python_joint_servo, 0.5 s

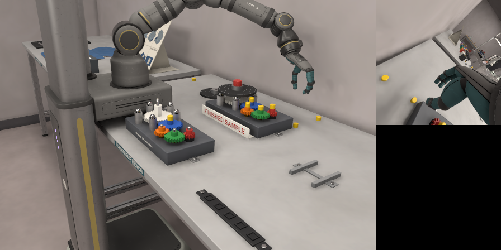R joints 18 51 -28 68 -15 47 70, 485 -395 135, 0 0 -100, -8 -100 0, 37, tips 13 15 104, 18 64 105, 3 65 105. Torso joints 575. Base. Camera -381 -1094 457, 48 78 -40, 85 -53 0
arm.servo_j([0.306, 0.889, -0.494, 1.190, -0.257, 0.813, 1.230])
arm.gripper.move(0.037)
arm.move_thumb(0.013, 0.015, 0.104)
arm.move_index(0.018, 0.064, 0.105)
arm.move_middle(0.003, 0.065, 0.105)
torso.move(0.575)
base.move(0.000, 0.000, 0.000)

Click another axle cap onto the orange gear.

arm.servo_j([0.311, 1.058, -0.501, 1.198, -0.247, 0.670, 1.324])
arm.move_middle(0.003, 0.064, 0.105)
